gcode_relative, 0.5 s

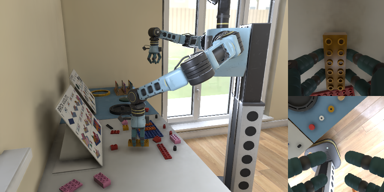R 421 -340 317, 0 0 -100, -34 -94 0, 22, tips 19 -19 109, 19 19 109, -19 20 109, -19 -20 109. L 459 300 44, 0 0 -100, 7 -100 0, 25, tips 19 19 130, 19 -22 131, -19 -21 131, -19 20 131. Base. Camera 336 1191 511, 10 -96 -27, -99 -10 -1

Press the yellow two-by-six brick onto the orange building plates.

T1 G91 G1 X0.0 Y0.0 Z0.0 A0.0 B0.0 C0.0 S22.1
T2 G91 G1 X-0.7 Y-0.6 Z2.4 A0.0 B0.0 C0.0 S10.3
